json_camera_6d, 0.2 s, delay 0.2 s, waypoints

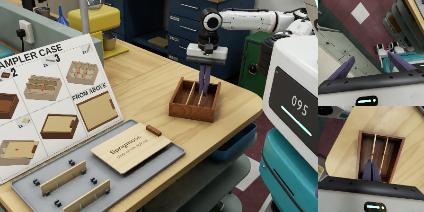R 156 -50 1198, -2 85 53, -97 -15 21, 3. L 225 139 365, -1 85 53, -23 -51 83, 128. Base. Camera 638, 1 -85 -53
{"right": {"position": [0.156, -0.050, 1.198], "rotation": [-0.258, 0.505, -0.824, -0.966, -0.152, 0.210], "gripper": 0.003}, "left": {"position": [0.225, 0.139, 0.365], "rotation": [-0.973, 0.110, -0.203, -0.231, -0.514, 0.826], "gripper": 0.128}, "base": [0.000, 0.000, 0.000]}

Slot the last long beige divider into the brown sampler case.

{"right": {"position": [0.153, -0.050, 1.199], "rotation": [-0.270, 0.502, -0.822, -0.963, -0.152, 0.223], "gripper": 0.000}, "left": {"position": [0.225, 0.140, 0.365], "rotation": [-0.973, 0.110, -0.203, -0.231, -0.514, 0.826], "gripper": 0.128}, "base": [0.000, 0.000, 0.000]}
